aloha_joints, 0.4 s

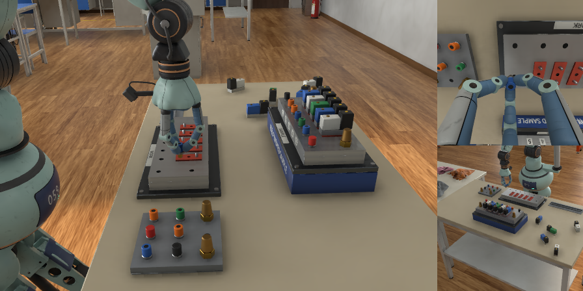R joints 10 11 124 2 36 -68, 359 -68 931, 0 -1 -100, 55 83 -1, 10, tips 0 -13 146, 12 7 146, -10 6 145. Torso joints 255. Base. Camera 381 -812 1294, 7 89 -44, 100 -9 -2
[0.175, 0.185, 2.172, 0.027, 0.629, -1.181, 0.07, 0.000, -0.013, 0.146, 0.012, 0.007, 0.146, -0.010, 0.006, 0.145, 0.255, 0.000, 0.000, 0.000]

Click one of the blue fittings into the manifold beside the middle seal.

[-0.091, 0.132, 2.266, -0.029, 0.591, -0.872, 0.00, 0.000, 0.000, 0.139, -0.003, -0.002, 0.136, 0.005, -0.003, 0.135, 0.255, 0.000, 0.000, 0.000]
